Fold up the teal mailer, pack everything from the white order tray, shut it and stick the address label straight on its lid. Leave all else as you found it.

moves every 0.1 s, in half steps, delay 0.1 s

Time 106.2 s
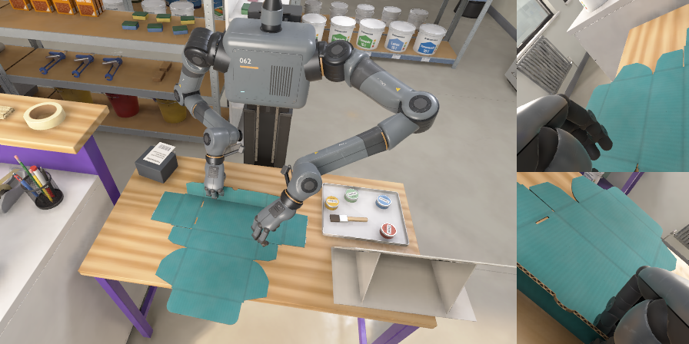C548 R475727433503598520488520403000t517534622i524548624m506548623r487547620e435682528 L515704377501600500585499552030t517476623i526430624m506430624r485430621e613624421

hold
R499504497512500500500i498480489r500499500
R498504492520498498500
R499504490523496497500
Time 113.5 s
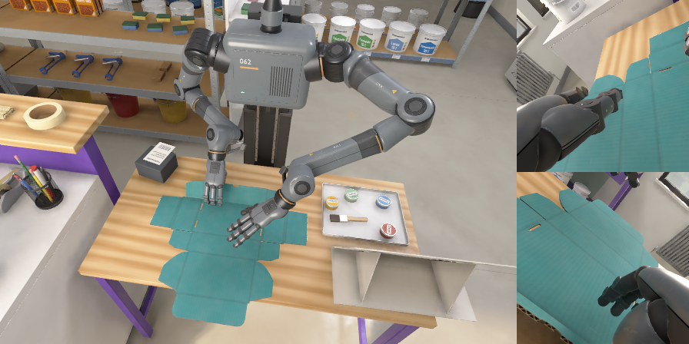C548 R475726433500600504487504401083t517497624i528598625m506597625r483598621e434679535 L510709384503600500593497536048t571413586i534354592m506343597r478352593e610624418

R499498502495504501500i501506499m500507500 L477536540501530498500
R502496501493504500500 L477534540499530497500
R501498503492504502500 L474534540500530496500
R497498501489506503500 L476534532502528497500
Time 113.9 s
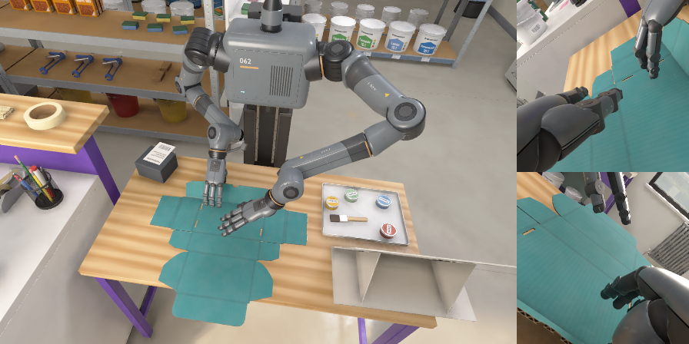C548 R475726433500600498484498401096t517488622i529606623m506607625r482607621e435677537 L505717393505600499599495514048t571413586i534354592m506343597r478352593e603625415

R497494498486510504500 L482536522501526498500
R495492497483514506500 L488538512501524498500
R496490495477516507500 L496540502499522497500
R496490495475516506500 L498538499499522497500
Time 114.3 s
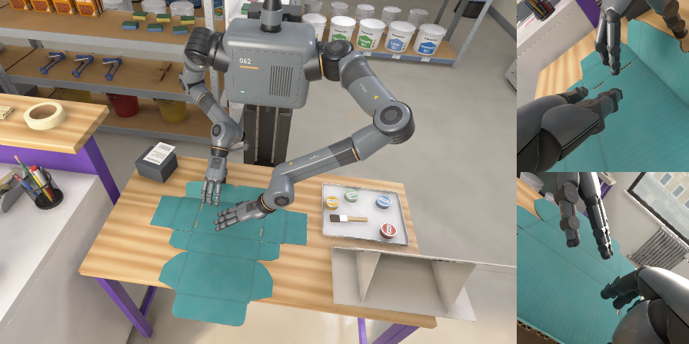C548 R473724432495599486476486404096t517488622i529606623m506607625r482607621e439676541 L501725397507600499600493494048t571413586i534354592m506343597r478352593e594625410

R496488495477518507500 L500538500499520497500
R498488496479516508500 L500534500499518497500e470508492
R502490497480514507500 L499530502501514498500e475512495
R505492499483512506500 L498522499
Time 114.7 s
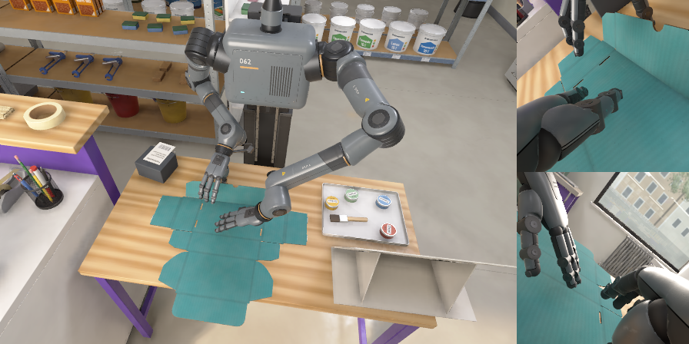C548 R473722430487595471466468412096t517488622i529606623m506607625r482607621e445675545 L501734396509600497597491479048t571413586i534354592m506343597r478352593e587626408

R508494502487510506500 L500518500500502500500
R510494503488510505500 L501516498
R510494503488510505500 L501516498
R508494502489508507500 L500516500
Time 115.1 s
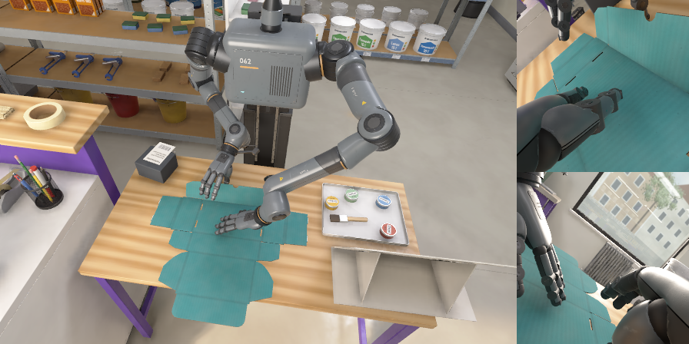C548 R474720430480590462460457419096t517487622i529606623m506607625r482607621e448675546 L501738396509600497597491477048t571413586i534354592m506343597r478352593e585629408

R509494501490508506500 L500514500
R504496500494506503500 L500508500
hold
hold
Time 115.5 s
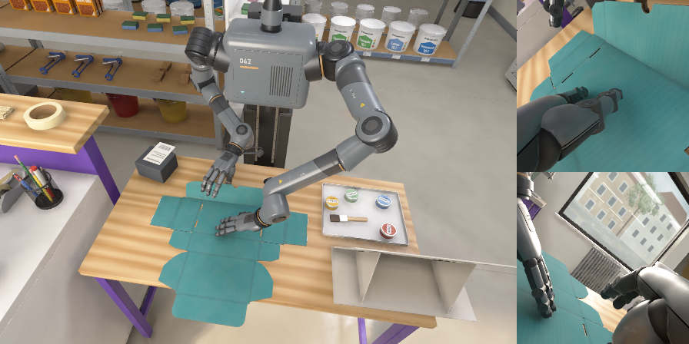C548 R475719430475587458458451424096t517487622i529606623m506607625r482607621e450676545 L501740396509600497597491477048t571413586i534354592m506343597r478352593e584631408

R500494493
R499488483
R497486477
R495488476503500499500
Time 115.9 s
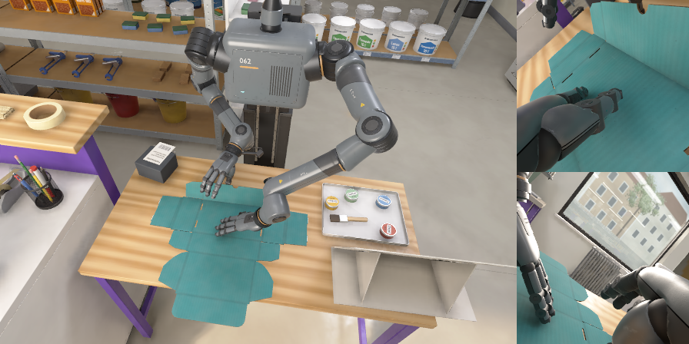C548 R475717428475587458458451424096t516487622i529606623m506607625r482607621e451677544 L501740396509600497597491477048t571413586i534354592m506343597r478352593e584631408

R496490475504500498500t501500500 Lm500501500
R496492475505500496500
R495496474506500497500 Lm500501500
R495500474508500495500 Lm500500498
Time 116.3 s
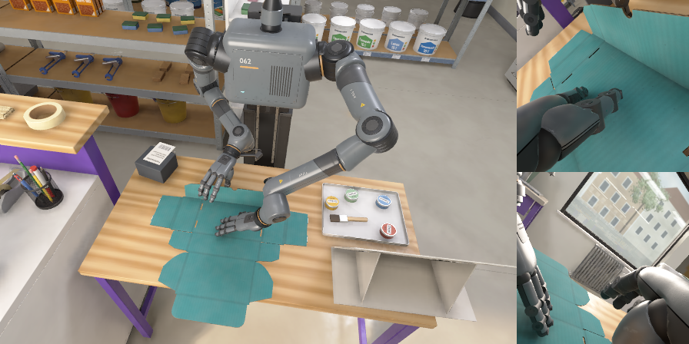C548 R474715423477589461457455422096t517486621i529606623m506607625r482607621e453680541 L501740396508600497597491477047t571413586i534354592m506344598r478352593e584631408

R495502474508500495500t501502501 Lm500499497
R496502475506500497500t501503501 Lm500499497
R497502485504500498500 Lm500499496
R499500495t501505502 Lm500498495
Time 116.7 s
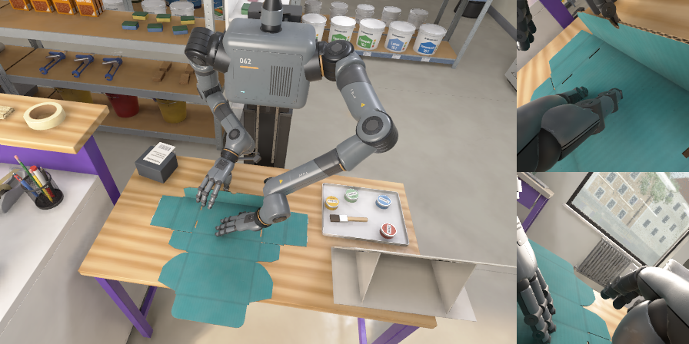C548 R474716418480592466456460420096t517485621i529606623m506607625r482607621e457683537 L501740396508600497597491477047t571413586i534354592m506344598r478352593e584631408

hold
Lm500500499
Lm500501503
Rt500499500 Lm500502504
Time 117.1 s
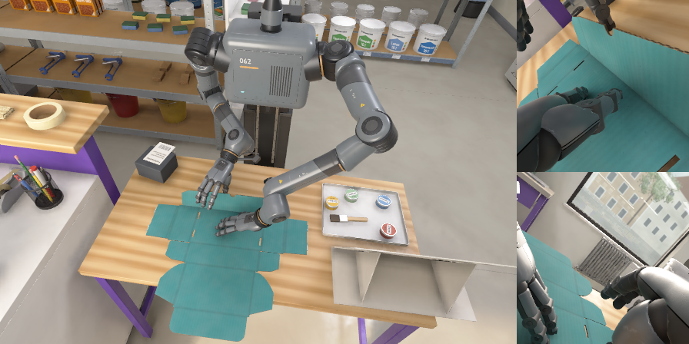C548 R473716417480592466456460420096t517489622i529606623m506607625r482607621e457683536 L501740396509600497597491477048t571413586i534354592m506343594r478352593e584631408

hold
Rt500499500 Lm500501502
Lm500501502
L501498491499500497500
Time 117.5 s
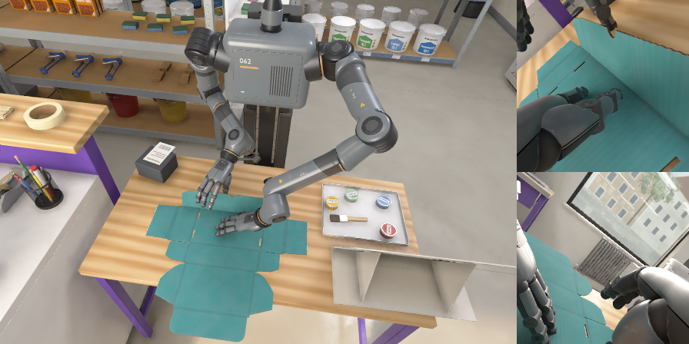C548 R473716417480592466456460420096t517487622i529606623m506607625r482607621e457683536 L501740396509600497597491477048t571413586i534354592m506343596r478352593e584631408

L504494474499498495500
L504490463499498495500
L503488460499498495500
L503492464499498495500
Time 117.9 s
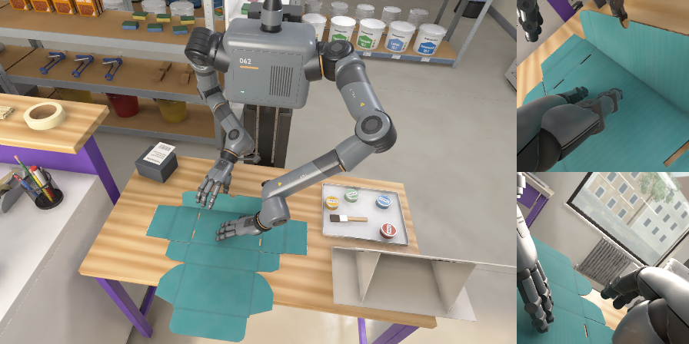C548 R473716417480592466456460420096t517487622i529606623m506607625r482607621e457683536 L502738391512599497597488478047t571413586i534354592m506344598r478352593e583631408

L502498473m500499499
L501504487
L500508496
L501512498
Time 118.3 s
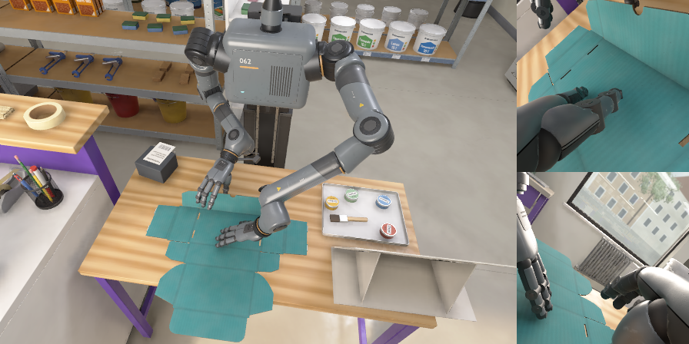C548 R473716417480592466456460420096t517487622i529606623m506607625r482607621e457683536 L502738386514599496597486479048t571413586i534354592m506343597r478352593e582632408

L500514500m500501501
L499512502
L499508502500500496500m500503504e488496497
L500506500e488494497
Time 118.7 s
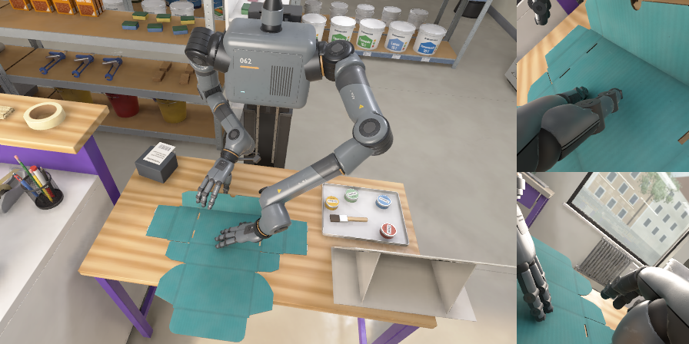C548 R474716417480592466456460420096t517487622i529606623m506607625r482607621e457683536 L502740386512599496597487479049t571413586i534354592m506341594r478352593e582634408

L500506500500500496500m500504506e490496497
Lm500505507e492498498
hold
Lm500506508
